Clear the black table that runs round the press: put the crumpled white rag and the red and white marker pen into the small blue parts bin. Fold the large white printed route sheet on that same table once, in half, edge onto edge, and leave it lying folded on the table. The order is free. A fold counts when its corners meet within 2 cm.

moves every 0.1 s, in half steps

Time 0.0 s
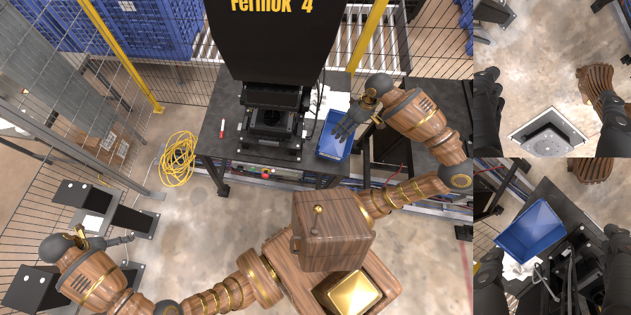C565 R593705373500600500417500445126t500425645i523574647m500574647r477574647e644672309 L366705257500600500583500555126t500576645i523426647m500426647r477426647e433676214

hold
Li500498499r500498499
Li500490495r500490495
Li500486493r500486493
Li500480489r500480489
Li500484491r500484491
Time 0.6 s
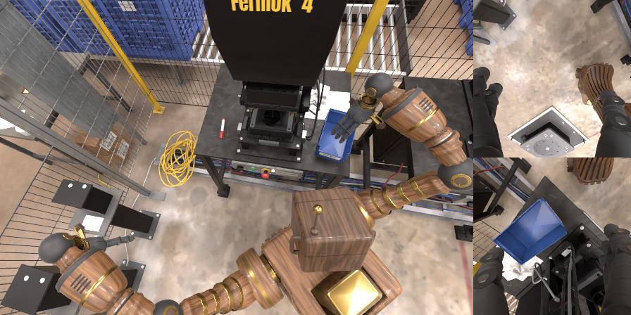C565 R593705373500600500417500445126t500425645i523574647m500574647r477574647e644672309 L366705257500600500583500555126t500576645i523413640m500426647r477413640e433676214

Li500487491r500487491
Li500491492r500491492
hold
Rt500501500i500499500m500499500r500499500 Lt500499500m500501500
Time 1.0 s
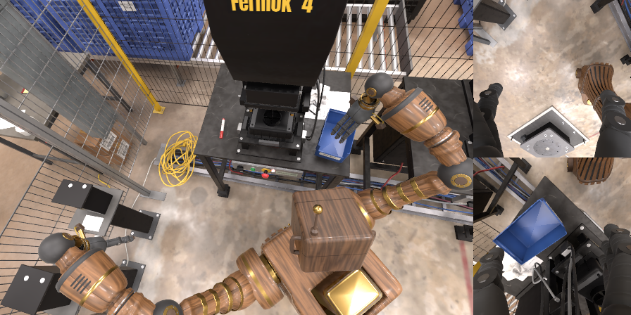C565 R593705373500600500417500445126t500425645i523574647m500574647r477574647e644672309 L366705257500600500583500555126t500576645i523400631m500426647r477400631e433676213

R500498500t500509500i500491500m500491500r500491500 L500498500t500491500m500509500
R500494500t500512500i500488500m500488500r500488500 L500494500t500488500m500512500
Rt500511500i500489500m500489500r500489500 Lt500489500i500499500m500511500r500499500
Rt500509499i500490499m500490499r500490499 Lt500491499m500511499
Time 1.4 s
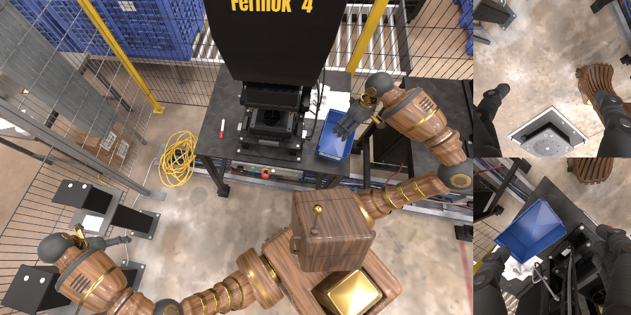C565 R593705373500600500417500445109t500435646i523562647m500562647r477562647e643671309 L366705257500600500583500555111t500565645i523397629m500437647r477397629e433676214

Rt500507499i500489499m500489499r500489499 Lt500492500m500511500
Rt500506500i500490500m500490500r500490500 Lt500493500m500511500
Rt500506500i500495500m500495500r500495500 Lt500494500m500512500
Rt500507500i500497500m500497500r500497500 Lt500493500m500512500
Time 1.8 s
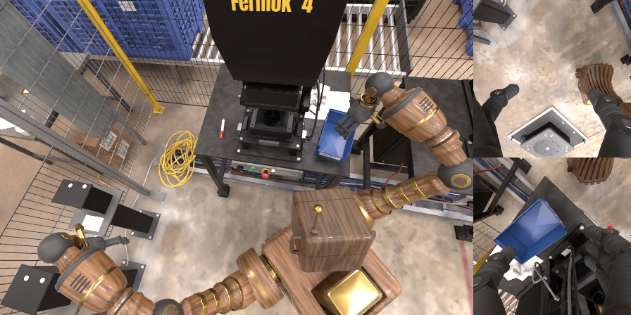C565 R593705373500600500417500445092t500442645i523552647m500552647r477552647e643671309 L366705258500600500583500555090t500558646i523397629m500450647r477397629e433676214

R502494499t500501500i500497500m500497500r500497500 L502494499t500493499m500512500
R502484499t500499500i500499500m500499500r500499500e500486500 L502484499t500492499m500512500e500486500
R500472500t500503499e500472500 L500472500t500491500m500512500e499472498
R505462496t500510500i500496500m500496500r500496500e504464498 L501462497t500491500m500512500e499462498
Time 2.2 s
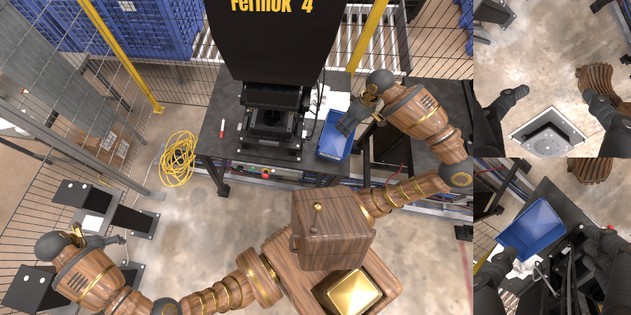C565 R593701374500600500417500445088t500444645i523550647m500550647r477550647e643668308 L365702259500600500584500555069t500550645i523397629m500464647r477397629e433673215

R504454494t500503500i500501500m500501500r500501500e498458496 L504452494t500491500m500505500e501458502
R499448498t500502500i500501500m500501500r500501500e490452498 L502446495t500491500m500505500e502456504
R495452504t500499500e491452500 L497452499t500490500e501458502
R495458504e496456502 L496460500t500488500e500460500
